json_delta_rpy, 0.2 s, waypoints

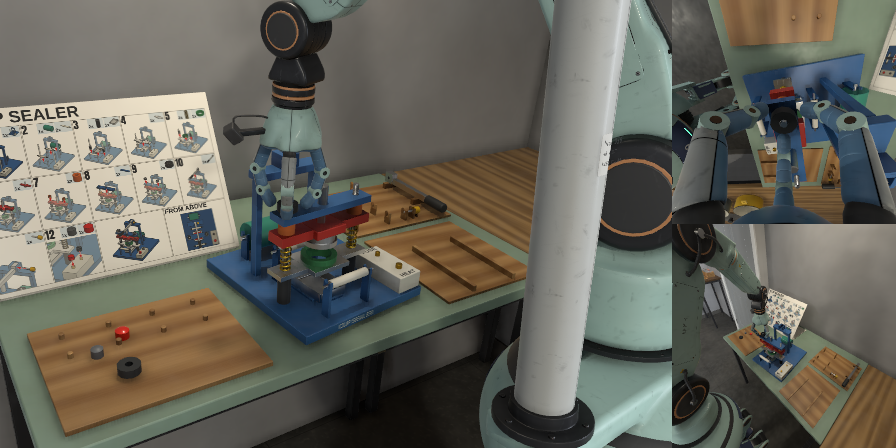R 396 169 193, 0 0 -100, 82 -58 0, 42, tips 0 -29 147, 25 15 147, -26 15 147. Base. Camera -325 650 571, 71 -57 -43, -60 -80 7

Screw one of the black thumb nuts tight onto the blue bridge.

{"arm": {"position": {"x": 0.1, "y": -0.3, "z": 0.0}, "rotation": {"roll": 0.0, "pitch": 0.0, "yaw": 26.1}, "index": {"index_x": 0.3, "index_y": 0.2, "index_z": 0.0}, "middle": {"middle_x": 0.3, "middle_y": -0.1, "middle_z": -0.1}}, "base": {"forward": 0.1, "left": 0.0, "turn_left": 0.0}}
